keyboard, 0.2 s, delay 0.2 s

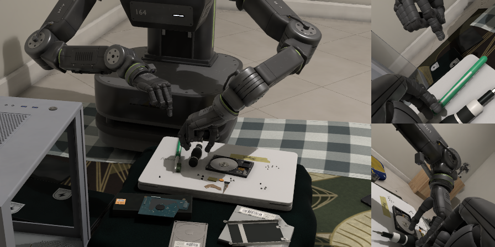R -28 584 1295, 36 84 -40, 57 -54 -62, 0, tips 18 37 67, 15 39 104, 5 36 62, -8 34 56, -19 32 50. L 44 628 1202, -8 100 1, 98 8 -18, 34, tips 12 -16 104, 20 -62 105, 5 -63 106, -9 -34 54, -18 -33 49. Camera 891, 1 43 90, 100 -2 0

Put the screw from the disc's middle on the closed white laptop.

L> d20 f5 s11 q7 l1 ring 0 1 1
